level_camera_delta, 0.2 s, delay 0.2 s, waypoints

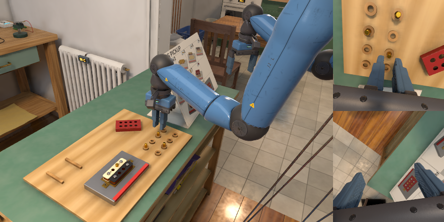R 333 410 986, 0 100 0, -95 0 -30, 94. L 2 531 736, 0 100 -1, -86 0 50, 19. Base. Camera 598, 3 54 84, 100 -5 0

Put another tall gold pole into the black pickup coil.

R500499500 L501506501501500500500 B500500500
